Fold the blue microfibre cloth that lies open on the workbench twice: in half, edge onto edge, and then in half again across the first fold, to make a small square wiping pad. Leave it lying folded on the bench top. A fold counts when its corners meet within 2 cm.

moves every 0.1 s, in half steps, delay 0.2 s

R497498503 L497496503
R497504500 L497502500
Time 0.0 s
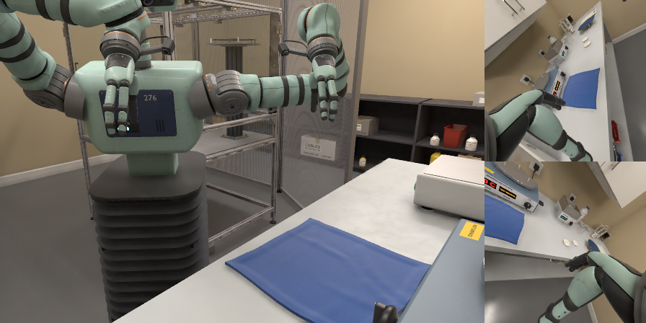C518 R451527389500600500506500400081t513490603i518589604m503590605e375471418 L539527423500600500494500600081t513510603i518411604m503410605e564521504

R499520499e504516496 L499518499e500514497
R499538499e504530493 L499536499e499532499
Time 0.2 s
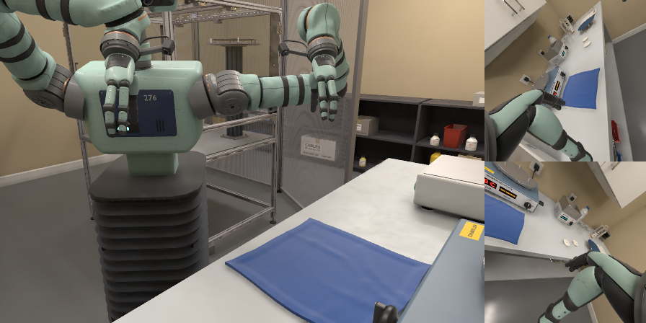C518 R451528389500600500506500400081t513490603i518589604m503590605e375471418 L539528423500600500494500600081t513510603i518411604m503410605e564521504

R497550497503500500500e504540490 L499548499503500500500e498544496
R497550497e504542487 L497550497e497548497
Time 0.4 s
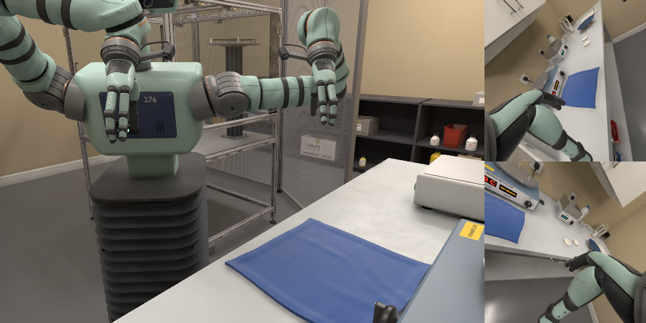C518 R451532389500600500506500400081t513490603i518589604m503590605e376474417 L539532423500600500494500600081t513510603i518411604m503410605e564525504

R499542501e504542487 L497544500e497548497
R499534504e502540489 L499534504e497546497
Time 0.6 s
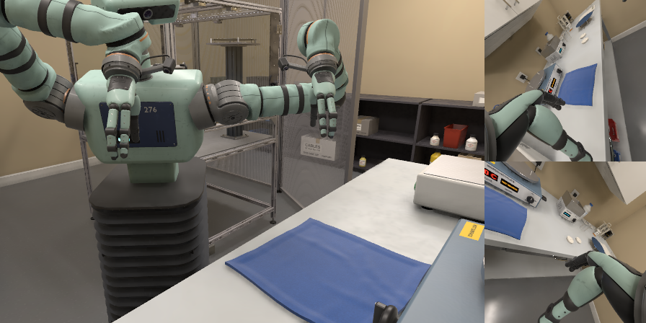C518 R451539388500600502506502400081t513490603i518589604m503590605e376479416 L539539422500600502494498600081t513510603i518411604m503410605e564530504

R497532506e502540489 L497532506e497544497
R497530506e501538490 L497532506e494540500
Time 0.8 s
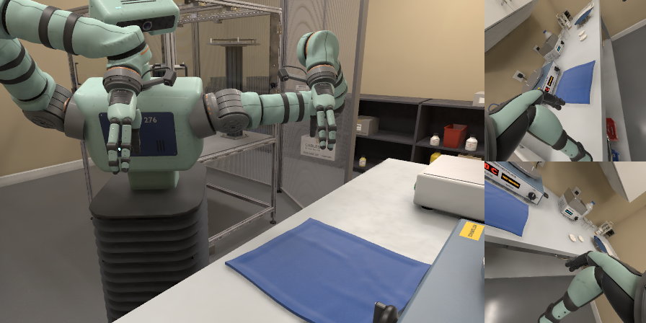C518 R451543388500600502506502400081t513490603i518589604m503590605e376483415 L539543422500600501494499600081t513510603i518411604m503410605e563535504

R497522506497500500500e500534494 L497522506499500499500e494534500
R497506506e500520500 L497506506497500500500e494518503
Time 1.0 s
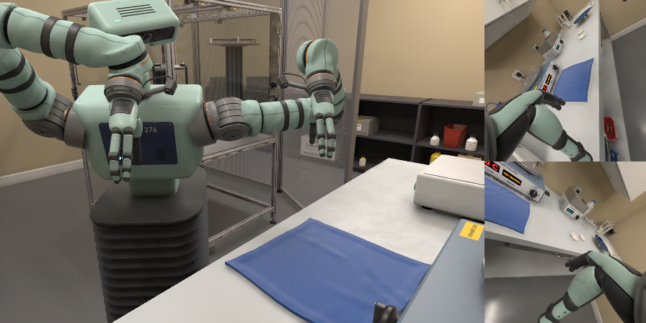C518 R451547388500600502506502400081t513490603i518589604m503590605e376487414 L539547423500600501494499600081t513510603i518411604m503410605e563540504

R497494506 L497496506e496502504
hold
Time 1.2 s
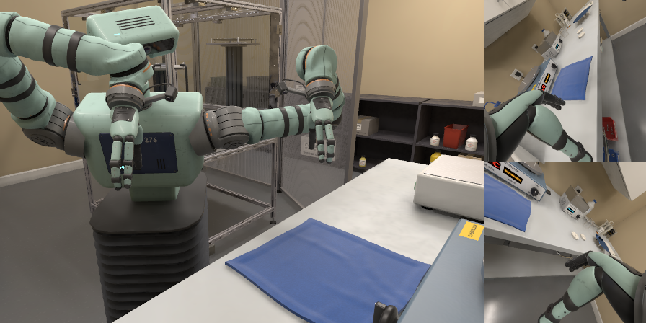C518 R451549388500600501506501400081t513490603i518589604m503590605e375490414 L539549423500600500494500600081t513510603i518411604m503410605e562543505

hold
hold
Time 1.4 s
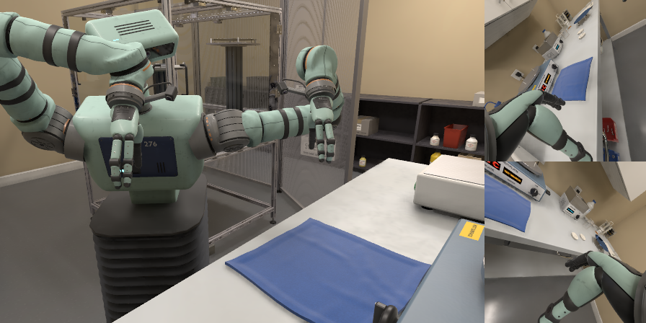C518 R451548389500600500506500400081t513490603i518589604m503590605e375489414 L539548423500600500494500600081t513510603i518411604m503410605e562542505

R529502486499488499500t500501500i500499500m500499500 L491500481499488499500t500499500i500501500m500501500
R559504470497476497500t500506501i500494501m500493500 L482502463497476497500t500494501i500506501m500507500
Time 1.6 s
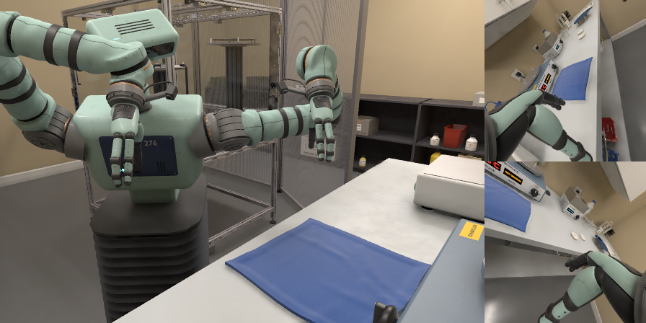C518 R451548389500600500506500400081t513490603i518589604m503590605e376489414 L539548423500600500494500600081t513510603i518411604m503410605e562542505

R570508464496470499500t500511501i500489501m500488500 L481508456497470497500t500489501i500511501m500512500
R573512464496468499500t500515501i500486501m500488500 L481510456496468499500t500485501i500514501m500512500
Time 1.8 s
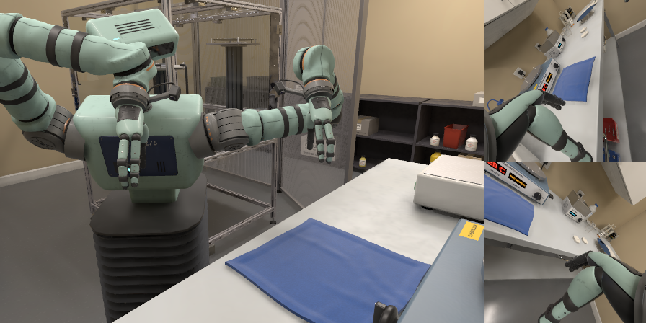C518 R458548386500600499514499401081t513492604i518587605m503588605e379492412 L537549419501600499486501599081t513508604i518413605m503412605e562539502

R573516466496468496500t500513500i500488500m500488500 L481512459496468499500t500487500i500512500m500512500
R572518468496466496500t500511500i500489500m500488500 L481516459496468499500t500488500i500511500m500512500
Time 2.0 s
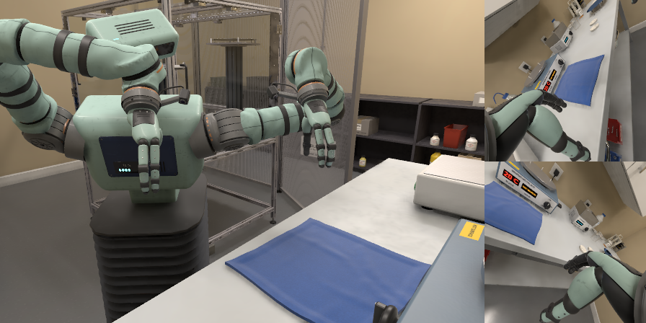C518 R466550381500600498526498403066t513500605i518578606m503579605e385495410 L535550414501600498473502596066t513500605i518422606m503421605e563535497

R570520467496466496500t500512500i500489500m500488500 L480518460494468497500t500488500i500511500m500512500e504478439
R571522467494466495500t500506500i500495500m500493500 L480520460494468497500t500494500i500505500m500505500
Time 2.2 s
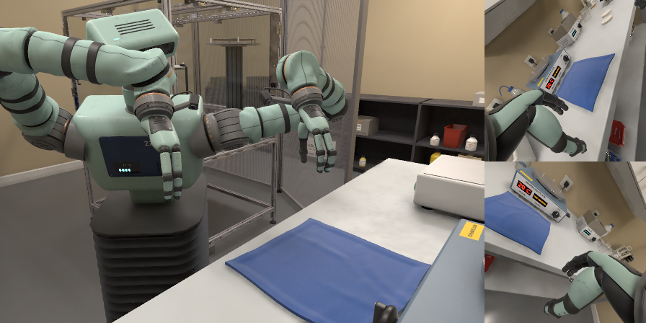C518 R474552377501600497538497407051t513507605i518571606m503572605e390500408 L533552409502600497462503592052t513493605i518429606m504428605e563531492

R568524467494466495500t500504500i500495500m500495500 L482522460496468499500t500496500i500505500m500505500
R564526468496468496500t500499500i500499500m500499500 L482524463497468497500m500501500
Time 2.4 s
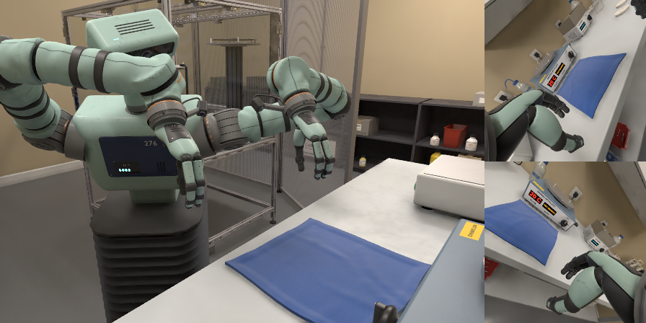C518 R482554373502600496549495413039t513513605i518565606m503566605e394505405 L531555405503600496451505587040t513486605i518435606m504434605e563529485

R557528473496472496500t500507499i500493499m500497499 L483524468496472496500t501488498i500510498m500505499
R546528479496476496500t500501500i500499500m500498500 L486524474496476499500t500499500i500502500m500501500
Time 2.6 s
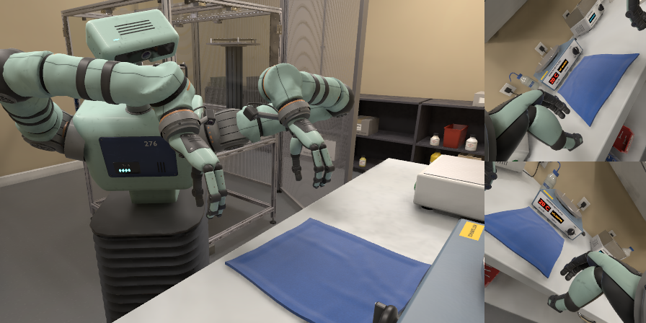C518 R489557369503600495559494420038t513514605i518564606m503564605e399511404 L530558400504600495440506580037t513486605i518436606m504435605e562526478

R525516490496484496500t500505499i500496499m500498499 L491514486497486500500t500490498i500506499m500505499
R507504498t500499500i500502500m500500501 L496502499499496499500t499504501i500496501m500500501
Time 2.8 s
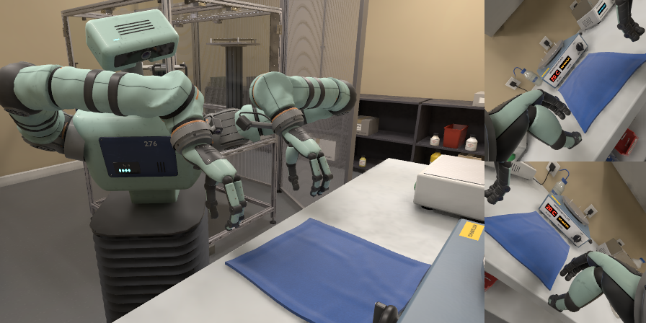C518 R494561366505600494566493426032t513517604i518561605m503563605e403516403 L528561397506600494433508574028t513480604i518442605m504437605e561525472

hold
hold
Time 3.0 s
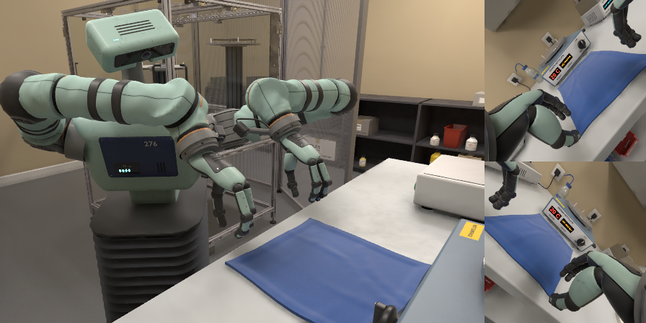C518 R495562365506600493568491428031t513518604i518560605m503562605e404517403 L528562396506600494432509573026t513478604i518442605m504439605e561524471

L499496501
Rm500500499
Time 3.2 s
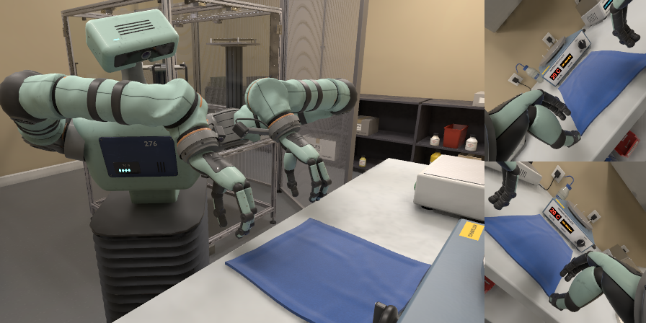C518 R495561366506600493568491428033t513516604i518562605m503563606e404517403 L528562396506600494432509573032t512483605i518438606m504438606e561524471

R497496503
R496494504
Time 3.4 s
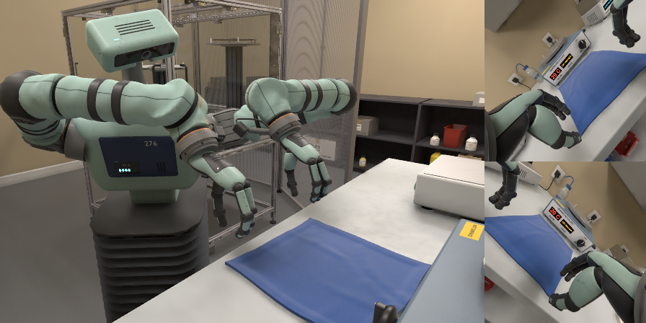C518 R495562365506600493568491428034t513516604i518562605m503563606e404517403 L528562396506600494432509573033t512483605i518438606m504438606e561524471

hold
hold
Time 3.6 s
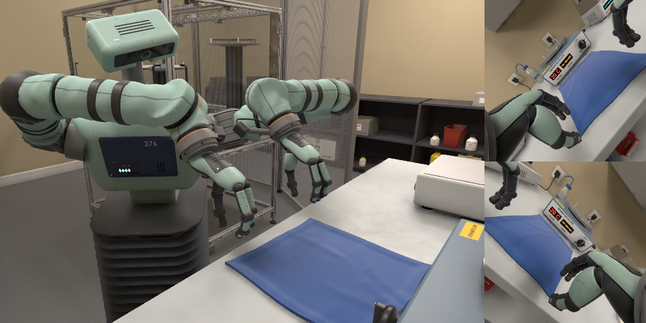C518 R495561366506600493568491428034t513516604i518562605m503563605e404517403 L528562396506600494432509573033t512483605i518438606m504438606e561524471

hold
R504512493 L504510493
R511528485503500500500 L509526487
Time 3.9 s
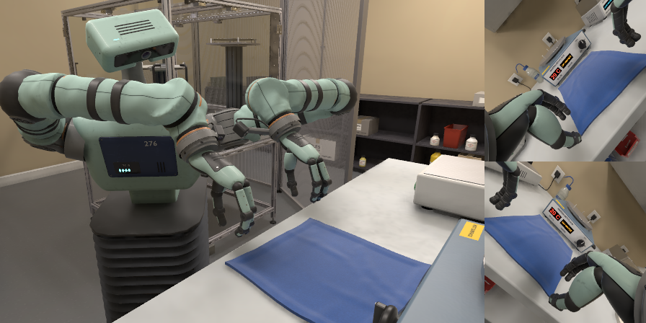C518 R495561366506600493568491428034t513516604i518562605m503563605e404517403 L528562396506600494432509573033t512483605i518438606m504438606e561524471

R511532488 L508530488
R505530494 L504528493
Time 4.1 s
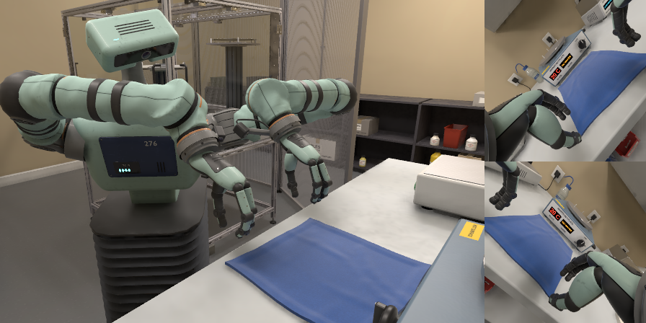C518 R496563364506600494568491428034t513516604i518562605m503563605e406520403 L529564395506600494432509573033t512484605i518438606m504438606e561525470

R500526497 L500524497
R499522501 L497520500
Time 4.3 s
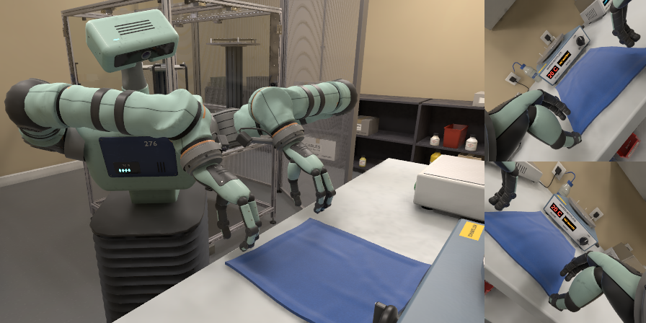C518 R498567363506600495569492428034t513516604i518562605m503563605e407522402 L530567394506600494432508573033t512484605i518438606m504438606e561525470

R497518503 L499518501
R499514501 L499514501
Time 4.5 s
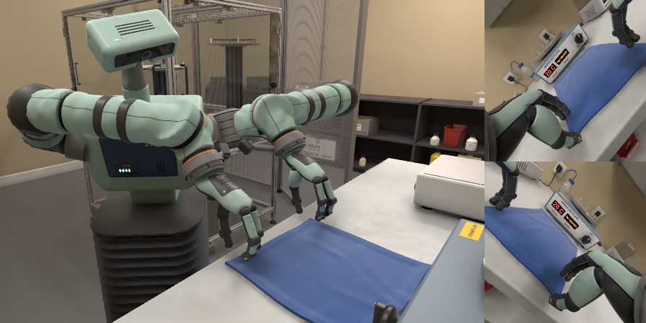C518 R498571363506600495568492427034t513516604i518562605m503563605e407523402 L530570393506600494432509573033t512484605i518438606m504438606e561525470

R497506500
hold
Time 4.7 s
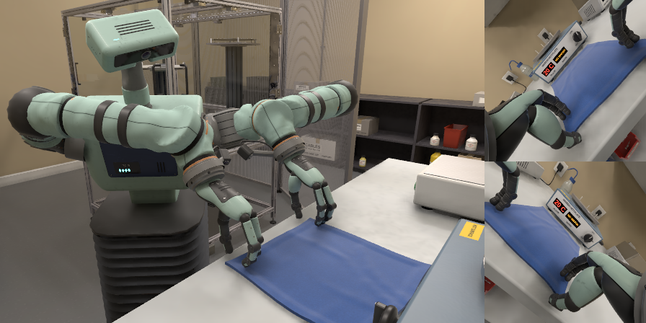C518 R498573363506600494568492428034t513516604i518562605m503563605e407524402 L530573393506600494432509573033t512484605i518438606m504438606e561525470

hold
R499500501 Lt501501500
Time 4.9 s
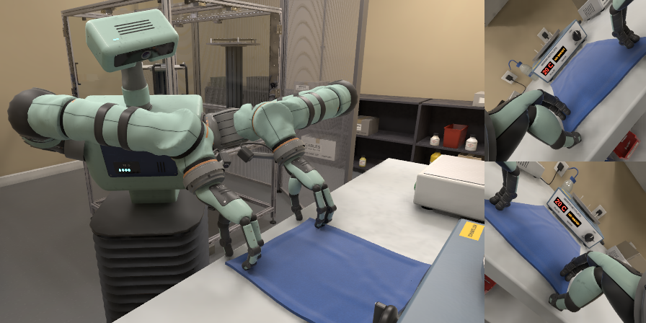C518 R498573363506600494568492428033t513517604i518562605m503563605e407525402 L530573393506600494432509573033t512483605i518438606m504438606e561525470

Rt500502500i500498500m500498500 L499502501t501496500i500504500m500504500
R499502501t500504500i500496500m500496500 Lt501494500i500506500m500506500
R499504501i500496500 L499504501i500506500m500506500
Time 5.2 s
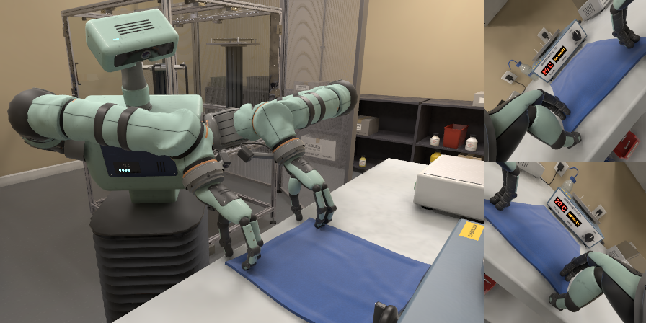C518 R498573363506600495568492428033t513517604i518562605m503563605e407525402 L530573393506600494432509573033t512483605i518438606m504438606e561525470

Ri500496500m500496500 Lt500494500i500507500m500506500
Rt500504500i500496500m500496500 Lt500494500i500507500m500506500
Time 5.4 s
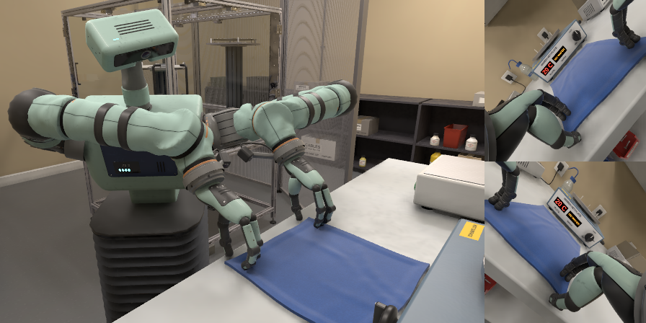C518 R498573363506600495569492428030t512518604i518560605m503560605e407525402 L530573393506600494432508573028t512482605i518442606m504442606e561525470

Ri500496500m500496500 Lt500493499i500507499m500506499
Ri500495500m500496500 Lt500492499i500507499m500507499
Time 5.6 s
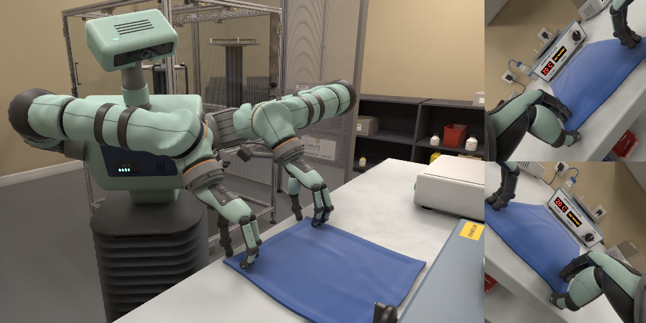C518 R498573363506600495569492428027t512518604i518558605m503558605e407525402 L530573394506600494432508573023t512481605i518445606m504445606e561525470

Rt500505500i500495500m500496500 Li500506499m500506499
Ri500495500m500496500 Lt501493500i500505500m500505500
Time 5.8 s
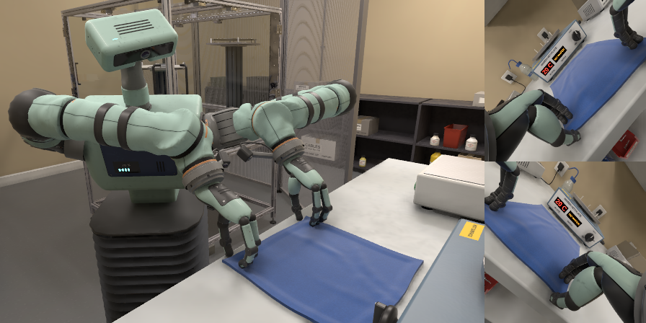C518 R498573363506600495568492428025t512519604i518556605m504556605e407525402 L530573394506600494432508573018t512479605i518449605m504448605e561525470

Ri500495500m500496500 Li500504500m500505500
Rt501506500i500495500m500496500 Lt501493499i500505500m500504500
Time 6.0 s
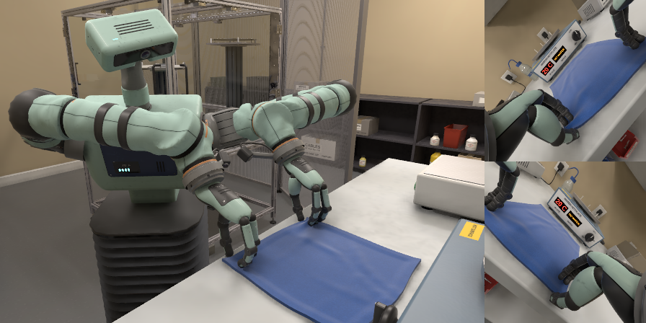C518 R498573363506600495568492428022t512519605i518553605m504554605e407525402 L530573393506600494432508573012t512477605i518453605m504452605e561525470

Rt500507500i500495500m500496500 Lt500491499i500505500m500505500
Ri500494500m500496501 Li500505499m500505500
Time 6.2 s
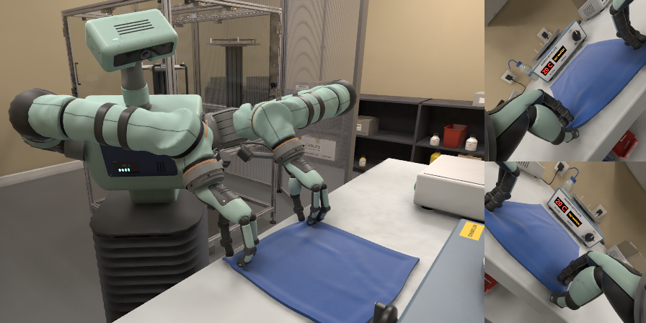C518 R498573363506600495568492428019t512519605i518550606m504551605e407525402 L530573394506600494432508573009t512476605i518455605m504455605e561525470

Rt500508499i500494499m500496500 Lt500492500i500506499m500505500
Rt500509499i500493499m500495500 Lt501491497m500503498
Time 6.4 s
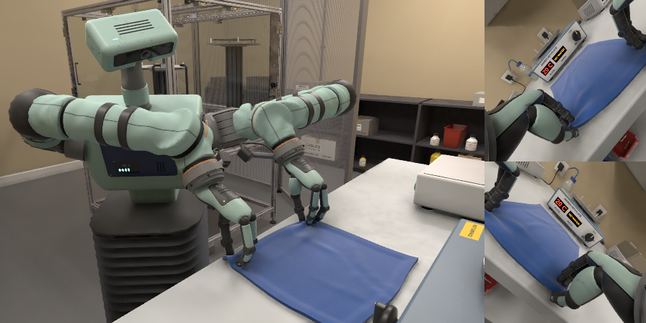C518 R498573363506600495568492428015t512521605i518547606m504549605e407525402 L530573393506600494432509573004t512473605i518457606m504456606e561525470

Ri500494499m500495500 Lt503476491i498513494m500508496
Rt500507500i500495499m500495500 Lt505464482i497521488m501513493
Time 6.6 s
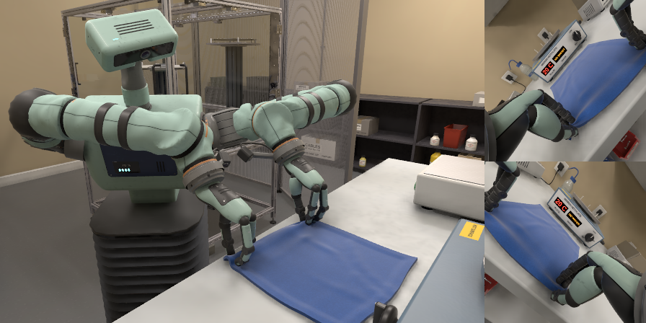C518 R498573363506600495568492428009t512524605i518544606m504547605e408525402 L530573393506600494432509573003t512473606i518458605m503458606e561525470

Rt500507500i500496499m500496500 Lt506461479i496522487m502513493
Rt501509497i499495498m500497498
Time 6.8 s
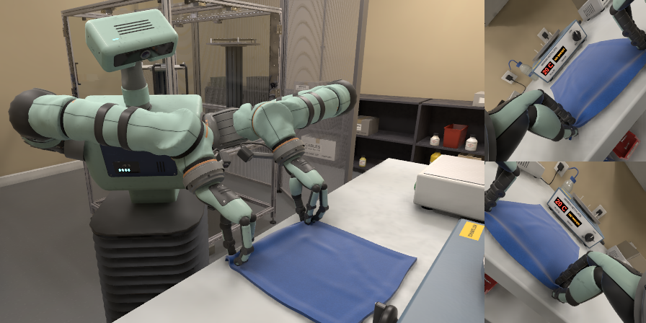C518 R498573363506600495569492428005t512525605i518542605m504545606e407525402 L530573393506600494432509573000t512472605i518461604m503459605e561525470

Rt502524492i498486494m501491496
Rt504535483i496479488m501486493
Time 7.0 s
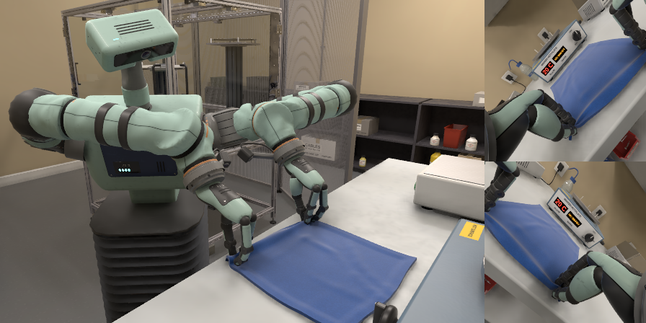C518 R498573363506600494569492428004t512526606i518541605m503545606e407525402 L530573393506600494432509573000t511471605i518461605m503460605e561525470

Rt505538480i496477486m501485492 Li496522487
hold
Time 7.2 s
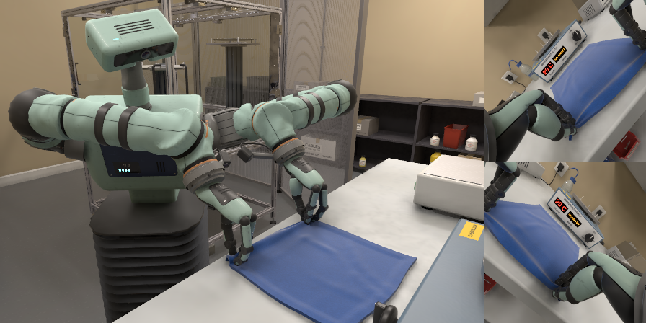C518 R498573363506600494569492428002t512527605i517539605m504544606e407525402 L530573393506600494432509573000t511471605i518461605m503461605e561525470

hold
Lm502512493
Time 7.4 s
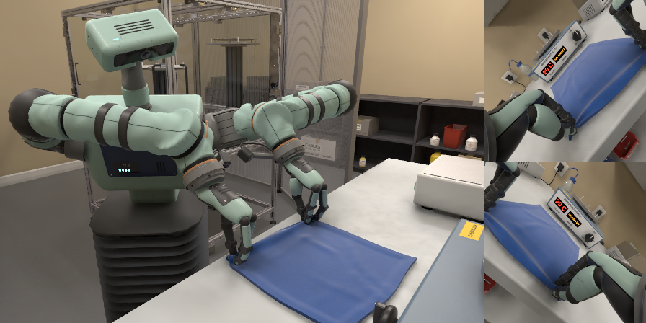C518 R498573363506600494569492428000t513528605i518539604m503542605e407525402 L530573393506600494432509573000t511471605i518461604m503461605e561525470

hold
Re497526492
Re496542486
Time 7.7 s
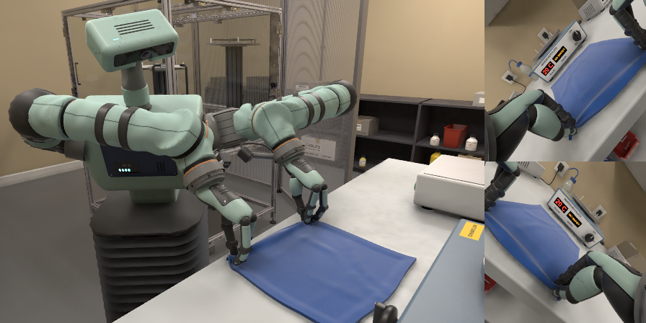C518 R498573363506600494569492428000t513528605i518539604m503542605e407525402 L530573393506600494432509573000t511471605i518461604m503461605e561525470

Re497542489 L497502500
R493488502501502501500 L494488503501500501500
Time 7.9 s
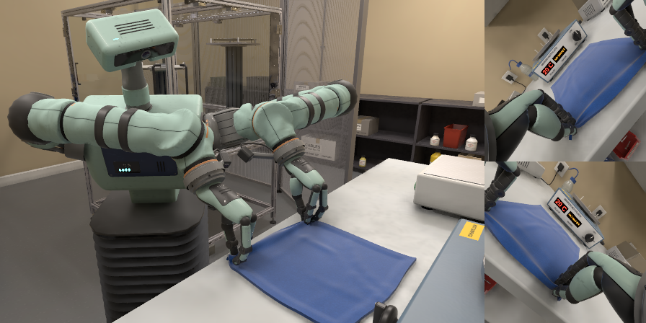C518 R498573363506600494569492428000t513528605i518539604m503542605e407529400 L530573393506600494432509573000t511471605i518461604m503461605e561525470

R488468508502502504500 L490468508503500506500
R484452515503500506500 L484452515505498507500
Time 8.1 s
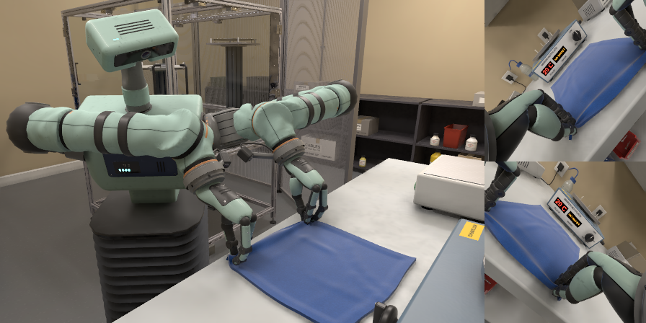C518 R498572363506600495568492427000t513528605i518539605m503542605e406530400 L530572393506600494432508573000t512471605i518461604m503461605e561525470

R478444521505500507500 L479444524507498507500
R473448527509500508500 L473448527507500507500
